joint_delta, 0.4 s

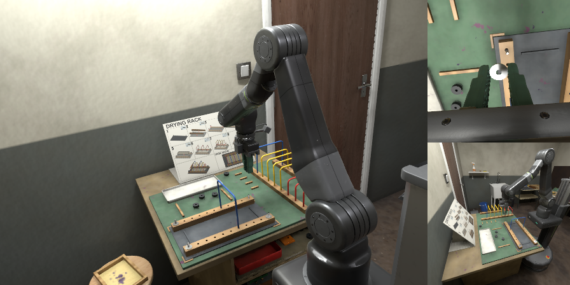R joints -5 34 89 0 57 -84, 539 -28 160, 0 0 -100, -100 3 0, 21. Torso joints 459. Base. Camera -362 469 690, 86 -35 -37, -41 -91 -10

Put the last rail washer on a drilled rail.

R484571560506367506491 B500500500
